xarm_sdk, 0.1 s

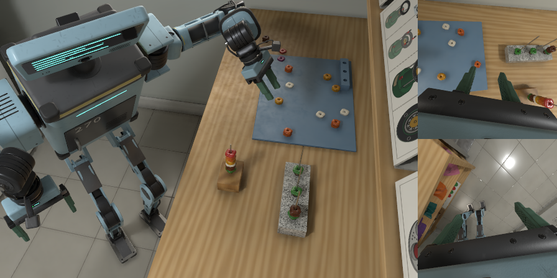R 432 -291 243, 0 0 -100, 0 -100 0, 110. L 440 454 222, 53 23 -82, 40 -92 0, 48. Base. Camera 1048 -246 1055, -53 38 -76, 62 78 -4
right.set_servo_cartesian([431.6, -290.9, 242.6, -180.0, -0.1, 0.0])
right.set_gripper_position(850)
left.set_servo_cartesian([440.0, 454.3, 222.3, -179.9, -35.1, 23.7])
left.set_gripper_position(371)
base.move(0.0, 0.0, 0.0)

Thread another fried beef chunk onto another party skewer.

right.set_servo_cartesian([431.4, -290.9, 242.6, -180.0, -0.1, 0.0])
left.set_servo_cartesian([399.2, 490.7, 229.3, -180.0, -34.8, 23.7])
base.move(0.0, 0.1, 0.0)
